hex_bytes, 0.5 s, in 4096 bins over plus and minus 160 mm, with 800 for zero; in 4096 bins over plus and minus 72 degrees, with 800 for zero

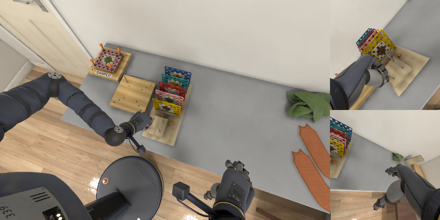R 135 486 -36, 0 100 0, 67 0 74, 96, tips 15 -12 123, 21 106 124, 4 106 125, -13 107 122, -28 104 102. L -117 707 185, 5 100 6, -62 8 -78, 0, tips 15 -38 125, 16 -57 126, 6 -44 74, -10 -40 66, -21 -39 60. Base. Camera 794, -5 93 35, 100 5 0

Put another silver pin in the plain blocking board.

8008008008008008000008008008008008008008008008008008008008008008007F27DA66E800800800FFB80C79A7D88118687D98018007DF8017FF7E180C8017E9800800800
